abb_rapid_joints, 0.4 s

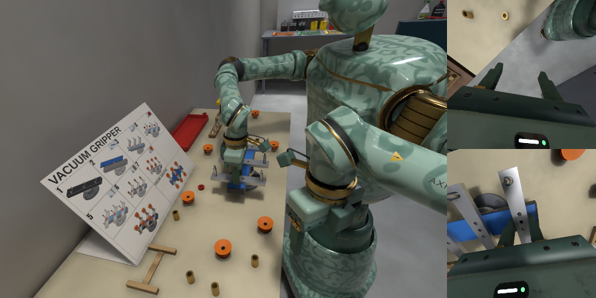R joints 103 4 -97 91 -117 99 -100, 441 48 88, 1 0 -100, 41 91 1, 27. L joints 117 82 -92 129 144 -124 13, 361 356 182, 0 -1 -100, -98 -22 0, 74. Torso joints 286. Base. Camera 545 597 566, -10 -83 -55, -98 17 -7
T_ROB_R: MoveAbsJ [103.0,4.4,-97.3,91.2,-117.5,99.3,-99.8], vmax, fine, tool0;
T_ROB_R: g_MoveTo 27.2;
T_ROB_L: MoveAbsJ [116.7,82.1,-92.2,128.6,144.4,-123.7,13.0], vmax, fine, tool0;
T_ROB_L: g_MoveTo 74.4;
Set_torso [286.0];
Set_base [0.0,0.0,0.0];

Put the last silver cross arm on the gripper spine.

T_ROB_R: MoveAbsJ [103.0,4.4,-97.3,91.3,-117.5,99.3,-99.7], vmax, fine, tool0;
T_ROB_R: g_MoveTo 48.2;
Set_base [0.1,-0.1,0.0];
